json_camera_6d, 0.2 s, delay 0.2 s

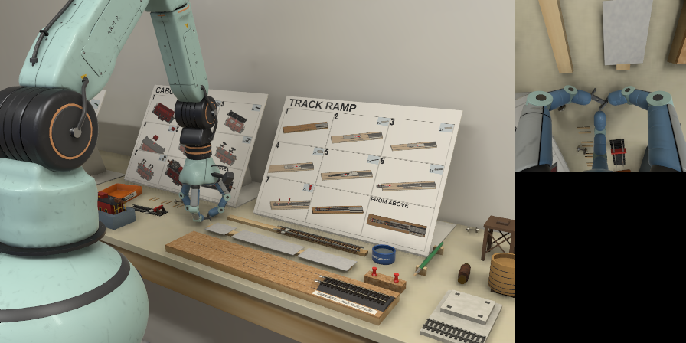R -129 108 1186, 2 96 29, -94 12 -33, 28, tips 0 -23 132, 18 10 132, -19 11 132. Base. Camera 451, -2 -96 -29
{"arm": {"position": [-0.129, 0.108, 1.186], "rotation": [0.347, 0.267, -0.899, -0.937, 0.123, -0.325], "gripper": 0.028, "thumb": [0.000, -0.023, 0.132], "index": [0.018, 0.010, 0.132], "middle": [-0.019, 0.011, 0.132]}, "base": [0.000, 0.000, 0.000]}

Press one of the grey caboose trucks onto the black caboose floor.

{"arm": {"position": [-0.129, 0.102, 1.184], "rotation": [0.318, 0.271, -0.908, -0.948, 0.115, -0.298], "gripper": 0.013, "thumb": [0.000, -0.020, 0.131], "index": [0.014, 0.008, 0.130], "middle": [-0.015, 0.009, 0.129]}, "base": [0.000, 0.000, 0.000]}
